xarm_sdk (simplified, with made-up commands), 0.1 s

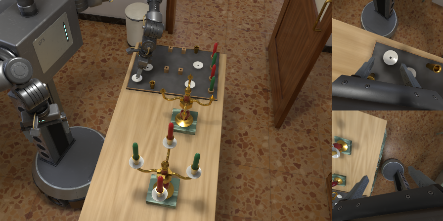R 360 -359 1240, 0 0 -100, -72 -70 0, 110. L 341 324 916, -25 -10 -96, -36 93 -1, 72. Base. Camera 951 -783 2200, -23 57 -79, 91 41 4
right.set_servo_cartesian([360.1, -359.3, 1240.0, 180.0, 0.0, -45.9])
right.set_gripper_position(850)
left.set_servo_cartesian([341.4, 323.8, 916.2, -179.6, -15.8, -158.7])
left.set_gripper_position(554)
base.move(0.0, 0.0, 0.0)

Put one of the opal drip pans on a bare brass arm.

right.set_servo_cartesian([360.1, -359.3, 1240.0, 180.0, -0.1, -45.8])
left.set_servo_cartesian([326.0, 330.7, 893.0, -179.7, -16.0, -158.3])
